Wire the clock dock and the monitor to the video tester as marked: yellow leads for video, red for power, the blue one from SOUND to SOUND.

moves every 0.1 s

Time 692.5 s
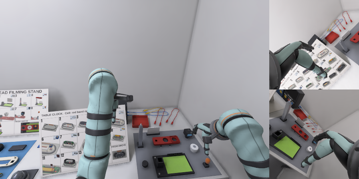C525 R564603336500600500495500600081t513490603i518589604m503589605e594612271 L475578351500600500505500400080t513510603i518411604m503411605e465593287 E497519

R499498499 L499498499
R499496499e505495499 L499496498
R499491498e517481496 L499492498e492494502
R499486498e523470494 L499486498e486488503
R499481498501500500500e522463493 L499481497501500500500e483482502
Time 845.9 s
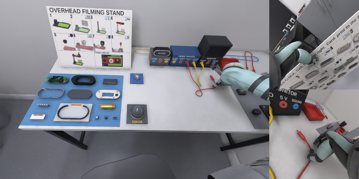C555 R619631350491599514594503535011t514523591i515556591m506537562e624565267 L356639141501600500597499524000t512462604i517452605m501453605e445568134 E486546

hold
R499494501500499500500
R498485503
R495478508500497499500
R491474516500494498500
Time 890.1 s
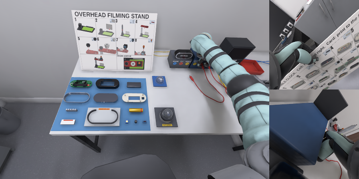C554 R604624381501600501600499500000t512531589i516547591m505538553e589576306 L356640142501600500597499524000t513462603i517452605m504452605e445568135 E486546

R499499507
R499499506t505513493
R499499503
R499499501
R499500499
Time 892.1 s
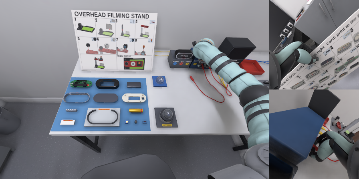C555 R603624380500597524600500500000t513530590i515547592m505538552e599579297 L356639141501600500597499524000t513462603i517452605m504452605e445568134 E486546

hold
hold
hold
hold
R500497499501500500500
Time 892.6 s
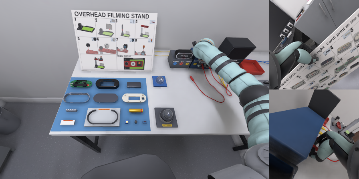C555 R603624380500597524600500500000t513530589i515547592m505538552e599579297 L356639141501600500597499524000t513462603i517452605m504452605e445568134 E486546

hold
hold
hold
R500498494
R499498489
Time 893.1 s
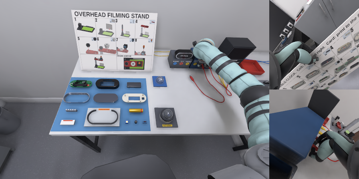C555 R603624379500597525600500500000t513530590i515547592m505538552e600579296 L356639141501600500597499524000t513462603i517452605m504452605e445568134 E486546

R499498485499500500500
R500498483498500500500
R498499482497499500500e510497491
R496500482495499500500
R496502482494500500500
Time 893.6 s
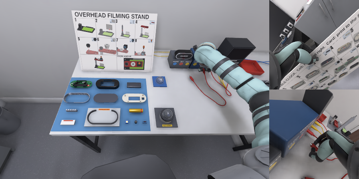C554 R602624371500598522600499501000t513530590i515547592m505538552e605579291 L356640142501600500597499524000t513462603i517452605m504452605e445568135 E486546

R496505483494500500500
R497508489
R499511494498500501500
R500511498
R500509500t501506498
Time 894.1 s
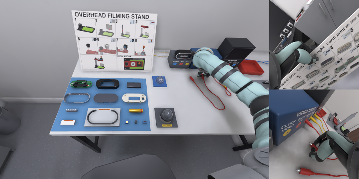C554 R601630365500599515600500501000t513530590i515547592m505538552e606581289 L356640142501600500597499524000t513462603i517452605m504452605e445568135 E486546

hold
R500500499
hold
hold
hold
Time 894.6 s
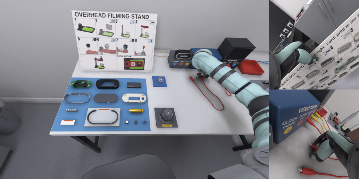C554 R601631365500599515600500501000t512529590i516547591m505538552e605582289 L356640142501600500597499524000t513462603i517452605m504452605e445568135 E486546

hold
hold
Rt500505498i501494497
Rt500502499i500498499 Lt504475487m500511494
Rt500499500i500501500
